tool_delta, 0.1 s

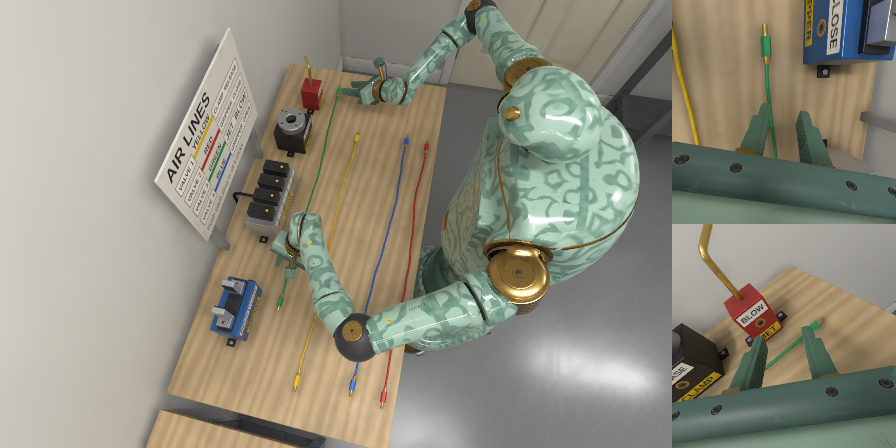R 10 1049 976, -73 44 51, 63 18 75, 40. L -178 1057 350, -37 92 -14, -85 -28 44, 30. Base. Camera 1147, -3 91 41, 100 4 0

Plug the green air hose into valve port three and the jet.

R495504517483495504500 L504496509512516504500 B500500500
